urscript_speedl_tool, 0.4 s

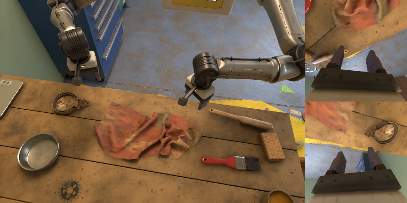R -253 605 522, 0 100 0, -97 0 -24, 60. L 162 649 444, 0 100 0, -60 0 80, 60. Camera 802, -1 83 56, 100 1 0

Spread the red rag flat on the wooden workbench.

speedl(in_tool([0.023, -0.042, 0.111, 0.01, 0.02, -0.72]), a=5) # right
rq_move(134) # right
speedl(in_tool([0.022, -0.045, 0.078, -0.01, 0.01, 1.23]), a=5) # left
rq_move(135) # left
